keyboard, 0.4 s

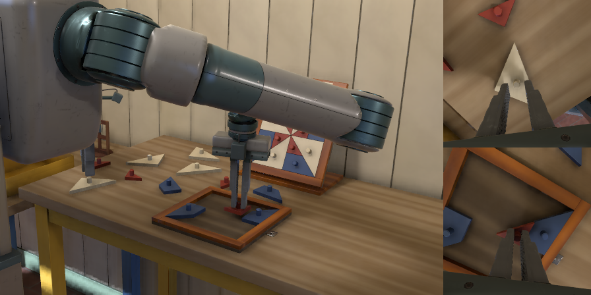R 57 555 1271, 0 100 1, 97 1 -23, 11. L -344 553 1461, 0 100 0, 44 0 -90, 26. Base. Camera 1423, 1 31 95, 100 -3 0

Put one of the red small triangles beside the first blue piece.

R> f6 x11 L> d1 f16
